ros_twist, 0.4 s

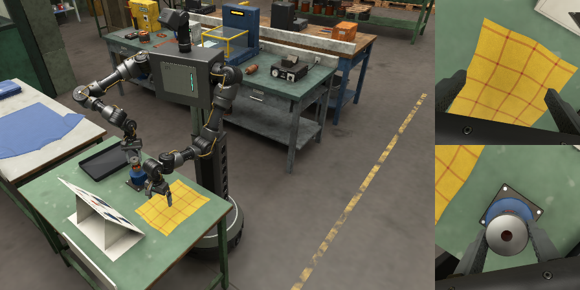R 372 -208 169, 20 14 -97, 56 -83 0, 53. L 552 95 152, 0 0 -100, 0 -100 0, 110. Base. Camera 1362 889 1289, -70 -39 -60, -46 89 -4

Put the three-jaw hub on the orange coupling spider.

right_twist: {linear: {x: -0.002, y: 0.000, z: -0.035}, angular: {x: 0.00, y: 0.00, z: 0.00}}
right_gripper: {position: 0.046}
left_twist: {linear: {x: 0.000, y: 0.000, z: 0.000}, angular: {x: 0.00, y: 0.00, z: 0.00}}
left_gripper: {position: 0.110}
cmd_vel: {linear: {x: 0.000, y: 0.000}, angular: {z: 0.000}}
